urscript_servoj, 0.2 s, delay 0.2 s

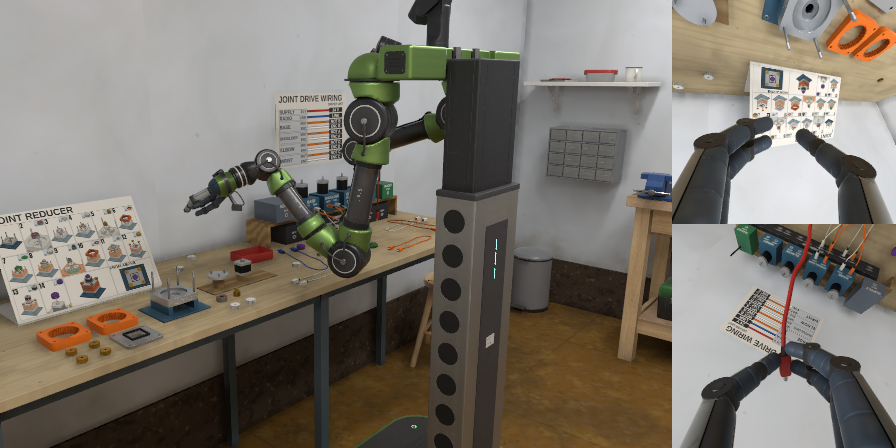R joints -10 63 140 -61 -109 -161, 516 -285 1438, 77 -23 -60, -15 85 -51, 6, tips 0 -11 144, 12 10 146, -12 13 147. L joints 23 3 138 -46 -80 -98, 493 494 1091, 69 40 -60, -33 91 23, 25, tips 0 21 146, 12 -20 146, -12 -20 146. Torso joints 599. Base. Camera -892 1448 1443, 65 -72 -24, -75 -67 0
servoj([-0.1822, 1.1009, 2.4395, -1.0725, -1.9032, -2.8171]) # right
rq_move(243) # right
set_thumb([0.000, -0.011, 0.144]) # right
set_index([0.012, 0.010, 0.146]) # right
set_middle([-0.012, 0.013, 0.147]) # right
servoj([0.3985, 0.0510, 2.4044, -0.7954, -1.4031, -1.7071]) # left
rq_move(205) # left
set_thumb([0.000, 0.021, 0.146]) # left
set_index([0.012, -0.020, 0.146]) # left
set_middle([-0.012, -0.020, 0.146]) # left
set_torso([0.599])
set_base([0.000, 0.000, 0.0000])

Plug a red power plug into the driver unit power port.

servoj([0.1043, 1.0925, 2.3242, -0.9428, -1.8877, -2.7315]) # right
rq_move(255) # right
set_thumb([0.000, 0.000, 0.139]) # right
set_index([0.012, 0.000, 0.142]) # right
set_middle([-0.012, 0.001, 0.142]) # right
servoj([0.3985, 0.0509, 2.4046, -0.7962, -1.4034, -1.7069]) # left
set_thumb([0.000, 0.022, 0.146]) # left
set_index([0.012, -0.021, 0.147]) # left
set_middle([-0.012, -0.021, 0.146]) # left
set_base([0.000, 0.000, -0.0001])
